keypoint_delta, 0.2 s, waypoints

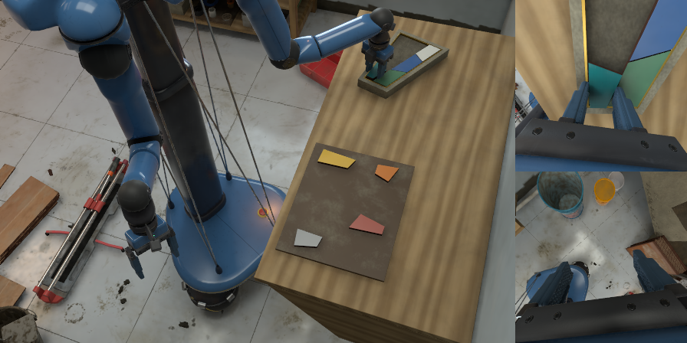R -369 1312 603, 5 95 -32, -77 -17 -62, 94. L 277 1455 1348, 0 100 0, 70 0 -71, 38. Base. Camera 1511, -7 83 55, 100 8 0

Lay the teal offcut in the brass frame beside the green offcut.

R500500500 L499502500494501506507501492 B500500500
